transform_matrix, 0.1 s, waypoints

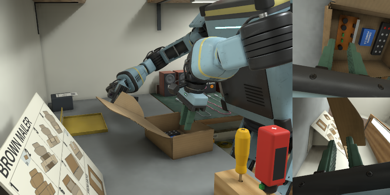R 482 -208 957, 15 99 0, -50 8 86, 20. L 335 46 926, 12 -20 -97, -3 -98 20, 24. Base. Camera 753 798 1230, -34 -91 -24, -93 36 -3
right matrix: -0.853 -0.501 0.146 0.482 0.125 0.075 0.989 -0.208 -0.506 0.862 -0.001 0.957; gripper: 0.020
left matrix: 0.992 -0.034 0.120 0.335 -0.009 -0.979 -0.204 0.046 0.125 0.201 -0.972 0.926; gripper: 0.024
base: 0.000 0.000 0.000

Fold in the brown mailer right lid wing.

right matrix: -0.853 -0.500 0.146 0.479 0.123 0.079 0.989 -0.225 -0.507 0.862 -0.006 0.960; gripper: 0.027
left matrix: 0.975 -0.006 0.222 0.333 0.015 -0.996 -0.092 0.058 0.221 0.093 -0.971 0.927; gripper: 0.030
